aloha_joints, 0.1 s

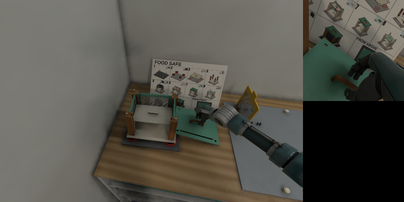R joints 22 58 -40 95 36 -47 56, 558 -315 73, 6 19 -98, 96 -28 1, 26, tips 15 26 124, 24 67 126, 6 67 125, -10 40 66, -22 39 59. Torso joints 846. Base. Head -6 47. Camera 132 -14 717, 68 -7 -73, -10 -99 0
[0.388, 1.013, -0.692, 1.658, 0.634, -0.817, 0.969, 0.27, 0.015, 0.026, 0.124, 0.024, 0.067, 0.126, 0.006, 0.067, 0.125, -0.010, 0.040, 0.066, -0.022, 0.039, 0.059, 0.846, 0.000, 0.000, 0.000, -0.102, 0.823]

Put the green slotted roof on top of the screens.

[0.377, 0.989, -0.697, 1.633, 0.606, -0.798, 0.973, 0.27, 0.015, 0.026, 0.124, 0.024, 0.067, 0.126, 0.006, 0.067, 0.125, -0.010, 0.040, 0.066, -0.021, 0.039, 0.059, 0.846, 0.000, 0.000, 0.000, -0.103, 0.823]
